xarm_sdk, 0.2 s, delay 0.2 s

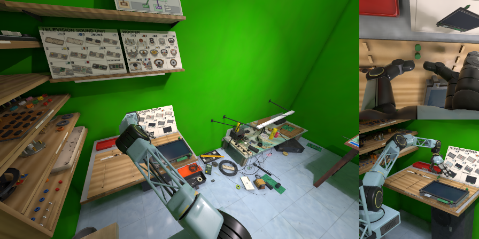R 943 157 63, 0 -9 -100, 0 -100 9, 19, tips 0 -22 158, 30 119 162, 0 20 160, -30 125 157. Base. Camera 22 167 840, 77 -34 -54, -40 -91 0
arm.set_servo_cartesian([942.5, 156.8, 62.7, 175.1, -0.1, 0.1])
arm.set_gripper_position(104)
arm.move_thumb(0.0, -22.2, 157.8)
arm.move_index(30.3, 118.9, 162.0)
arm.move_middle(0.0, 19.7, 159.9)
arm.move_ring(-30.3, 124.9, 156.7)
base.move(0.0, 0.0, 0.0)

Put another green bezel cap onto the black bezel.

arm.set_servo_cartesian([942.7, 156.8, 35.0, 175.0, -0.1, 0.1])
arm.move_thumb(0.0, -22.0, 157.7)
arm.move_index(30.3, 124.5, 156.4)
arm.move_middle(0.0, 19.6, 160.0)
arm.move_ring(-30.3, 124.4, 157.0)
